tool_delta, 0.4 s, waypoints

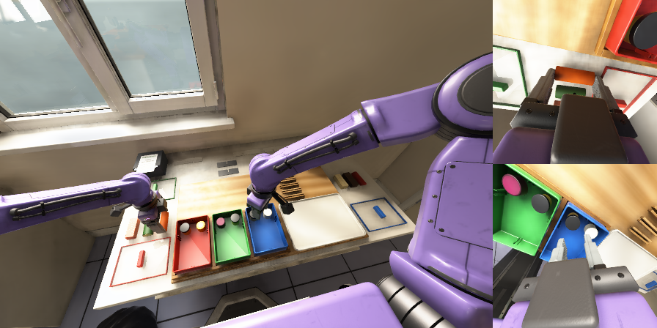R 47 521 270, 0 100 0, 58 0 81, 36. L -320 598 271, 0 100 -1, 22 -1 -98, 75. Base. Camera 636, 0 73 68, 100 0 0

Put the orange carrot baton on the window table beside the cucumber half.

R500500502500500500500 L500500511501500500495 B500500500
